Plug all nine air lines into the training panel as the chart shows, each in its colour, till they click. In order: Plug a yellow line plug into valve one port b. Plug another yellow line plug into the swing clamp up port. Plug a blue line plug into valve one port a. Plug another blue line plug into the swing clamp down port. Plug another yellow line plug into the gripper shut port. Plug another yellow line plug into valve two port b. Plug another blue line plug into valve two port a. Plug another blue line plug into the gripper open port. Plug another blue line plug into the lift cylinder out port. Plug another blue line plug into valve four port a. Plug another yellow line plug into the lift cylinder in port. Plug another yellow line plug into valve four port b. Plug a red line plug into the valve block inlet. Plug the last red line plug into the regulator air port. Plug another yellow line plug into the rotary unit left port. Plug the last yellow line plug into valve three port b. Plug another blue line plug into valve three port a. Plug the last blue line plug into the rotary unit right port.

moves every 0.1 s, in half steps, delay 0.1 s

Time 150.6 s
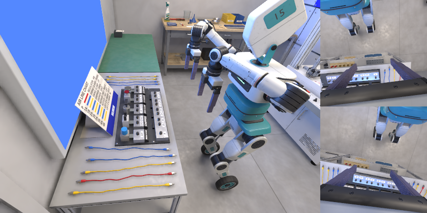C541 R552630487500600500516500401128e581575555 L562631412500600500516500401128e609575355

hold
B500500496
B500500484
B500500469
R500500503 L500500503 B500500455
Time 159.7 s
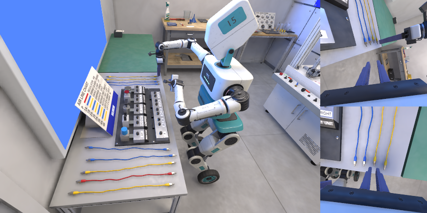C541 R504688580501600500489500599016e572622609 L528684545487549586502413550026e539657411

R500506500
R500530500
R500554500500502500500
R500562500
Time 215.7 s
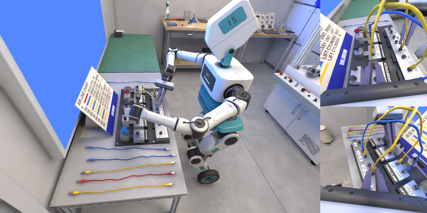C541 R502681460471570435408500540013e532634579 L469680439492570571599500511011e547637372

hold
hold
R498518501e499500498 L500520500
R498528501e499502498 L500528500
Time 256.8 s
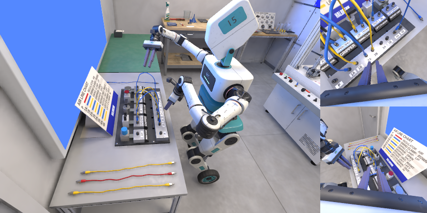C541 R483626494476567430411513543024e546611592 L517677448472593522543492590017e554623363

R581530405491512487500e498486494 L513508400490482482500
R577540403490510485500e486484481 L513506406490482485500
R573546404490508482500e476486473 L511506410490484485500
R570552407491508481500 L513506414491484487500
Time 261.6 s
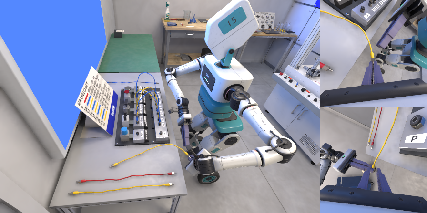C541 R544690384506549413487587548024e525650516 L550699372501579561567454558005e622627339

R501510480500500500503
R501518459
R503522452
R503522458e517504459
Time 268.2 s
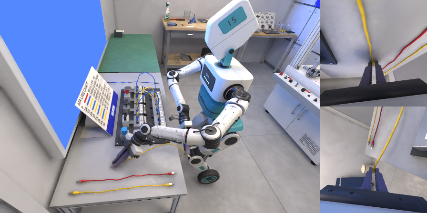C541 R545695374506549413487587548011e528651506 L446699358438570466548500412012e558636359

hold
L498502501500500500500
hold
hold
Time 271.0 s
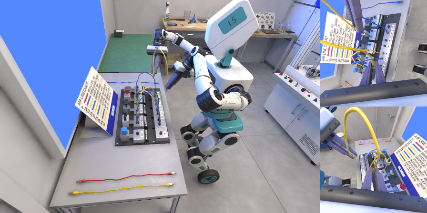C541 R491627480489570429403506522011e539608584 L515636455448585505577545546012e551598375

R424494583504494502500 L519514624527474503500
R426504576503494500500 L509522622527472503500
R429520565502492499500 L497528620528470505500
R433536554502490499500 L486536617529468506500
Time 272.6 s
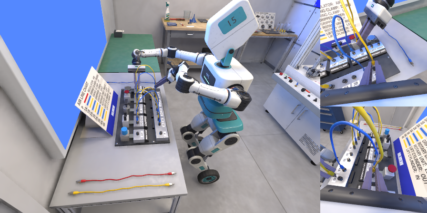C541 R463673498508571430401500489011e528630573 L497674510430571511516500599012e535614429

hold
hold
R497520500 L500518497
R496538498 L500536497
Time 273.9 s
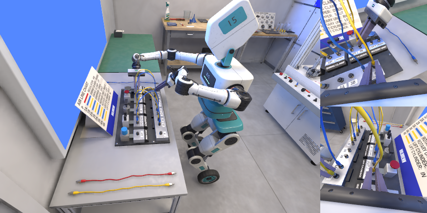C541 R463681498508570429401500490011e528634572 L497682510430570511516500599012e535618430

R499528498 L500528500
R499534498 L500534500
R499540498 L500538500
hold
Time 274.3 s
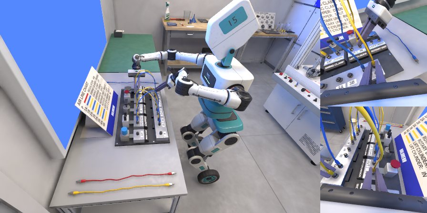C541 R463683498507570429401500490011e528635571 L497684510428569511516500599012e534620430

R499534498504500499500
hold
L500528500
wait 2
L500514500
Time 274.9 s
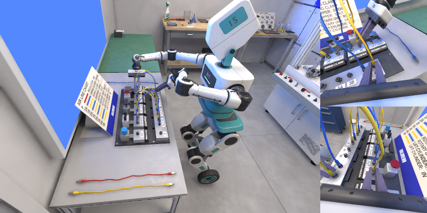C541 R463683498507569428401499490011e528636571 L497684510428568511516500599012e534620430

L502504499498500491510
R500532500 L502502499499500493507
hold
hold
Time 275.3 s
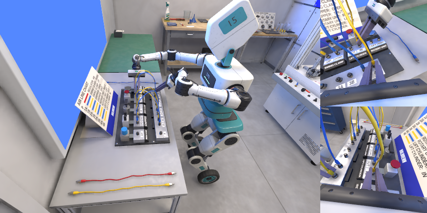C541 R463683498507569428401499489011e528636572 L497684510429570511516500599012e534620430

hold
L497500500
hold
L496498501
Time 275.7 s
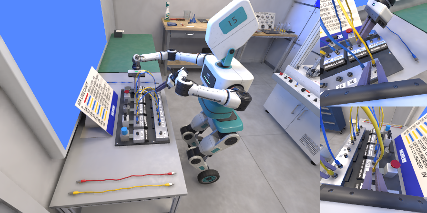C541 R463683498507569428401499489011e528636572 L497684510430571511516500599019e534620430

L497494500
L497496500500500500482
hold
hold
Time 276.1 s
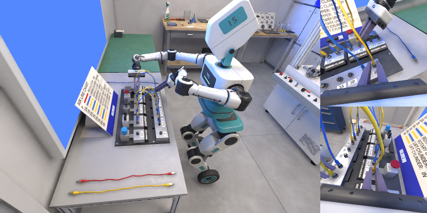C541 R463683498507569428401499489011e528636572 L497683510430571511516500599019e534619430

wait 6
L497504500
L496506501
hold
hold
L494516500
L494526500
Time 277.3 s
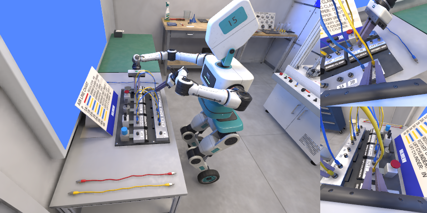C541 R463683498507569428401499489011e528636572 L497683510430570511515500599011e534619430

L496534501
L496540501
hold
L497540500
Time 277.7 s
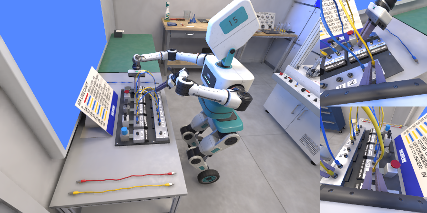C541 R463683498507569428401499490011e528636572 L497683510427567511515500599012e534620430

hold
hold
R500516500 L497520500
R500500500 L497506500
R500496500 L497502500
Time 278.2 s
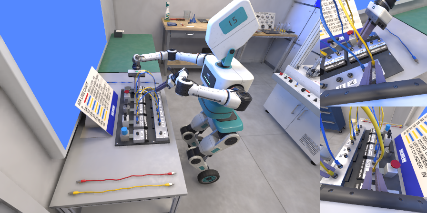C541 R463683498507570429401499490011e528636572 L497683510428569511516500599011e534620430

hold
hold
hold
R500496500500500500513 L498502501500500500513
hold
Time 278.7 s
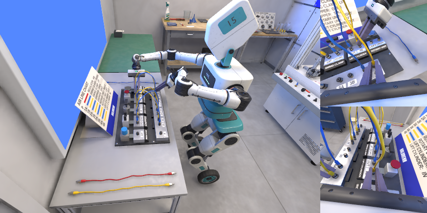C541 R463683498507571430401500490011e528635572 L497683510430570511516500599011e534620430

hold
hold
hold
L500502500
R499500508 L506496498500500500492
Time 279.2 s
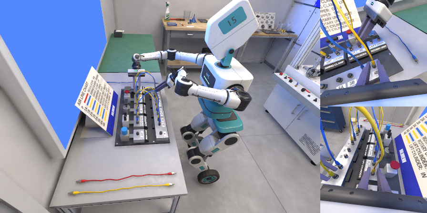C541 R463682498507571430401500490024e528634572 L497684510430570511516500599024e534620430

R496478535 L534474494e503478500
R493448565 L562452488499500498500e505464496
R493420573500506500500 L563454474499500493500
R492402563498514501500e519452534 L547468459498498489500e501488483
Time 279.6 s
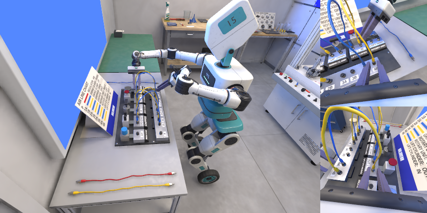C541 R462676505507571430401500490024e529632574 L504678509430571511516500599018e535616429

R496390546500516506500 L529482445497498484500e496486450
R503382534501518507500 L520492435496500480500
R513380518502522509500 L512496420497502479500
R524382503501524510500 L510500409496500477500
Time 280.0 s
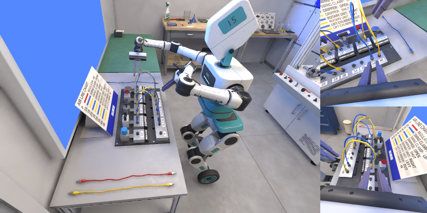C541 R461653516496571429400496502024e535621582 L511673498438578510516500599016e534612419

R541392480498524510500 L511504394493500474500
R556408458498524507500 L510508384492500473500
R568436432497524503500 L511508379493498474500
R575462415493524498500 L512510380493496477500
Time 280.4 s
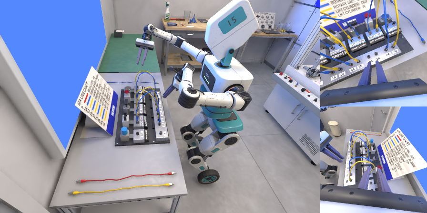C541 R469629513478570432403489520024e544614591 L514674475453588507517501599016e537614396

R578490407492520494500e518484511 L511510389493494480500
R577508403491516489500e506484500 L509510396494494481500
R573522401488514486500e494488490 L509508401497494484500
R570532401488512484500e485490483 L509508407497494487500
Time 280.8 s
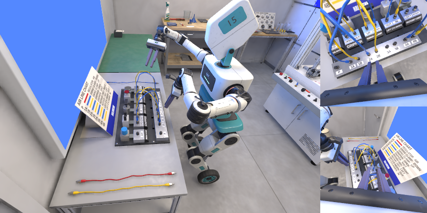C541 R484625496469568433407492535024e548610594 L516675454466594503514502599016e546616374

R569538402488512484500 L508508413497494487500e551502439
R566542402487512482500 L510508414498494489500
R564548403487510479500 L510508414499492490500
R563552405487508479500 L511510416496492490500
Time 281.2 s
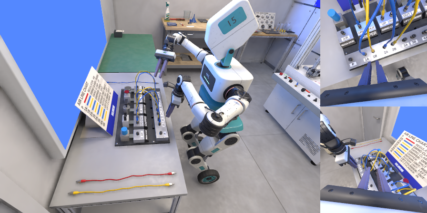C541 R501633472470565430411508545024e543607588 L518677431476597500510502600016e558618360

R560554405486510478500 L510508417498494491500
R558556406486510475500 L510506417498494491500
R557558404486510472500e452502425 L510508414499492490500
R553562406486510472500 L510508414501492492500
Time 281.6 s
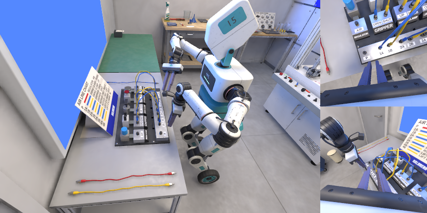C541 R513643453475563426416524549024e534606576 L520678415482598499505502600016e570621350

R553562406485510471500 L511508413499490493500
R551562407485510468500 L510508411499490493500
R547564408485510465500e462572414 L509508410499492493500
R546566407487510464500e472584410 L512510407500492494500
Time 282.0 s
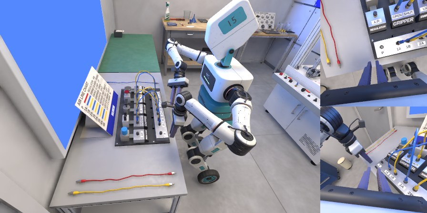C541 R527658430485559421430550551024e523613557 L523680394489599498498502600016e584624343

R544568405487512461500e481598412 L513512403502490493500e558504484
R541568405487512458500e494606415 L513512400502490493500
R537568406487512455500e508610418 L509514396500490494500
R533570407490514453500e517604426 L512520393499488493500
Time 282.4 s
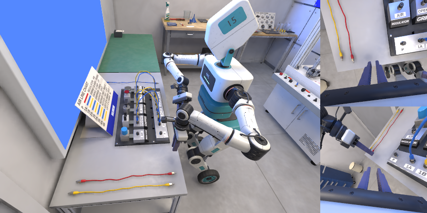C541 R536671412494555417449570550024e519632537 L525682375494600499492500600016e596625340

R525562414492514454500e526590432 L510526403501488492500
R517552429494512460500e526568445 L509528423500492494500
R505530461496508477500e518538469 L504518456500496497500
R498512489 L501506486
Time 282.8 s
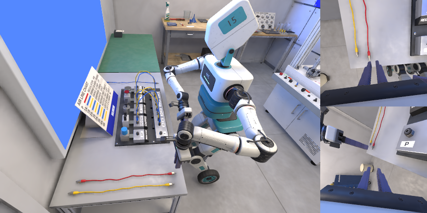C541 R544686390506549413483586548024e524651522 L528688352500600500484500599016e602626339

L500500500
hold
hold
hold
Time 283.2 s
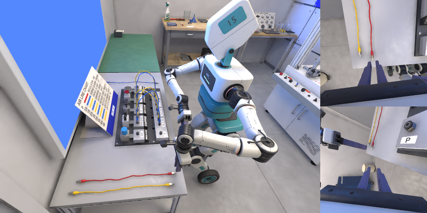C541 R544687389506548413486587547024e525653521 L528689350500600500483500599016e602626339

R496500501 L500498500
L501498502
L501498502
hold
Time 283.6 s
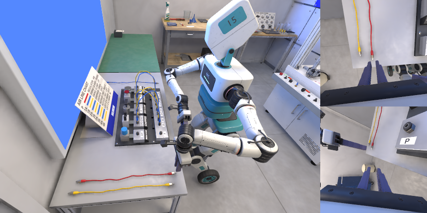C541 R544687389506548413486587547024e524653522 L528689350500600500483500599016e602626339

hold
hold
L500526494500506500500
L501550492500514500500
L502558493
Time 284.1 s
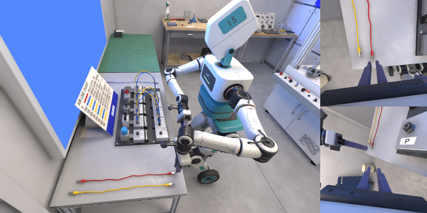C541 R544687389506548413486587547024e524653522 L528692349500600500486500599016e602627339

L502550499498504501484
L500530500
L500510500
hold
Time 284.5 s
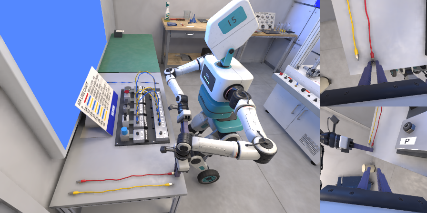C541 R544687389506548413486587547024e524653522 L528701349500600500490500599016e603628339

hold
L500500500
L504498502503502500500
R499500498 L522486507511516501500
R499500496 L539476511521532500500
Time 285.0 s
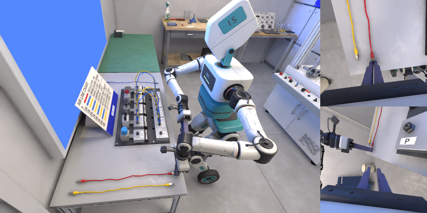C541 R544687389506548413486587547024e524653522 L529701349500600500490500600005e603628339

R500502494 L532478515530542498500
R500504494 L513488521537548497500
R500504494502502499500 L505490530541550501500
R503504495 L510490539542548508500
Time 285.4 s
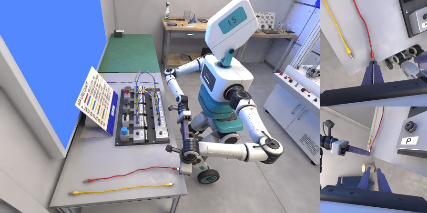C541 R544688388506548413486587547024e525653521 L535697352504598521519479596005e607628338

R505504493500500500500 L536496550543544518500
R501506492 L561506561542538527500
R501508489 L569516567538532531500
R499508487 L561522563531528526500
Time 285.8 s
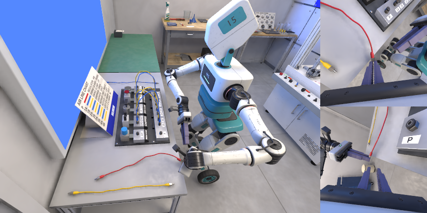C541 R544689387505549413487587548024e525654519 L540696361505589546549458576005e614628338

R498506491 L534516539519518515500
L512506514
hold
hold
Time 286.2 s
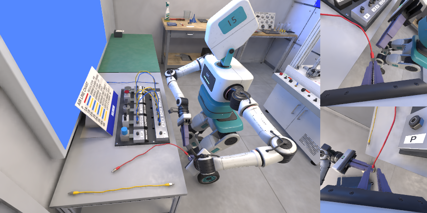C541 R544690385506549413487587548024e526654517 L550699372500579561567455558005e622627339

L500500500
hold
R501504489
R502514469
R504522456e513500457
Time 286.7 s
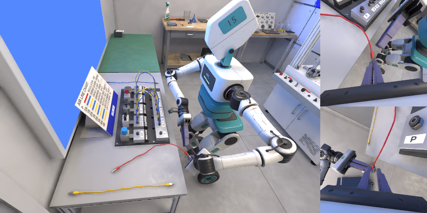C541 R544690384506549413487587548024e526654516 L550699372501579561567455558005e622627339

R503524455
R501516467
R501508486
hold
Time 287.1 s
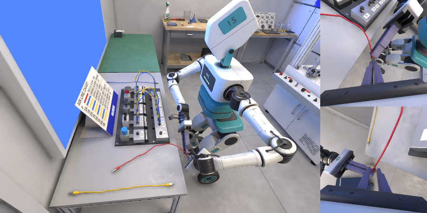C541 R545695375506549413487587548024e529655508 L550699372501579561567455558005e622628339

hold
R500500500500500500476
hold
hold
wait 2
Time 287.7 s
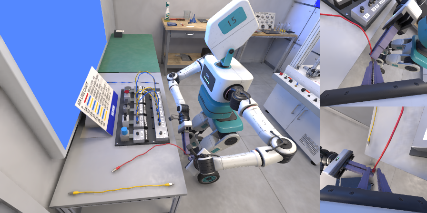C541 R545695375506549413487587548024e530655507 L550699372500579561567455558005e622628339

hold
hold
hold
hold
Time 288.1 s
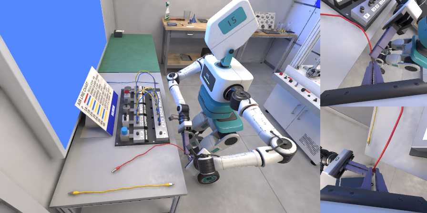C541 R545695375506549413487587548012e530655507 L550699372500579561567455558005e622628339

hold
hold
hold
L500500500500500500514
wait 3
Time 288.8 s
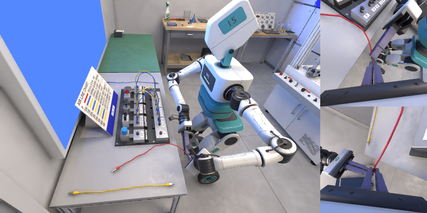C541 R545695375506549413487587548012e530655507 L550699372500579561567455558011e622628339

hold
hold
R500500500 L488490489494508502505
L468468470484520506500
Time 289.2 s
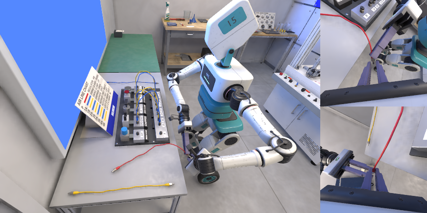C541 R545695375506549413487587548012e530655507 L550699372501579561568455558024e622628339

L446460460475532511500
L430466460468540515500
L421476465464546516500
Re500500500 L418480471462548515500e410492507
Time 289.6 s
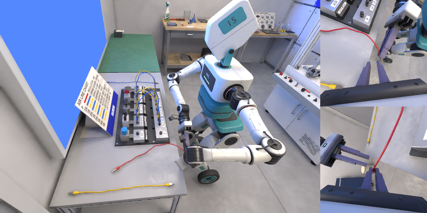C541 R545695374506549413487587548012e530655507 L538691363506590543585473546024e611628338

L414484475462546517500
L412486476462546517500
L409488479462548517500
L405488480462548517500
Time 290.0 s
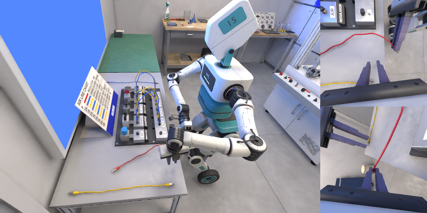C541 R545695374506549413487587548012e530655507 L519688358505599514598492517024e592627340

L402488482463546519500
L398486484462546520500
L392484486462546520500e444484528
L384484490462546520500
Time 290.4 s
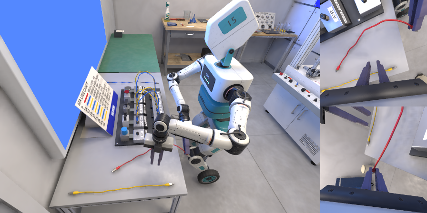C541 R545695374506549413487587548012e530655507 L497685354492599486598506482024e577625346

L379482492460546522500
L376482495460544522500
L378486498459544520500
L384492501459544520500
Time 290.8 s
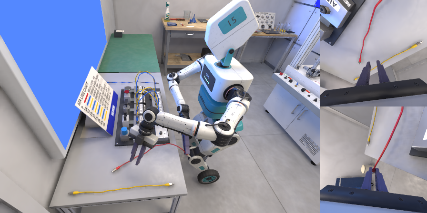C541 R545695374506549413487587548012e530655507 L471680352470589465585509448024e565623353

L401504502462542520500
L423518501466538519500
L452522500477526513500
L480514502490512506500
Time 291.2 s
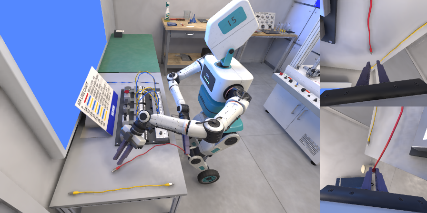C541 R545695375506549413487587548012e530655507 L453681352450574456568502426024e558625359

L496504501497504503500
hold
R500500500
hold
hold
